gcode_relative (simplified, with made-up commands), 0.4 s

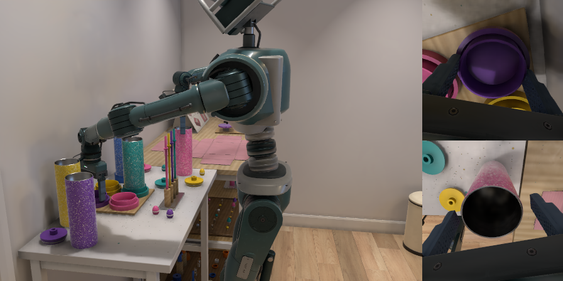R 325 -329 201, 0 1 -100, 24 -97 -1, 97. L 552 60 45, -1 1 -100, 87 -50 -1, 83. Base. Camera -74 1303 587, 16 -95 -25, -99 -17 0

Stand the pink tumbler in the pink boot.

T1 G91 G1 X0.3 Y-0.6 Z-20.9 A-0.1 B0.1 C0.0 S64.0
T2 G91 G1 X0.0 Y0.0 Z0.0 A0.0 B0.0 C0.0 S70.5
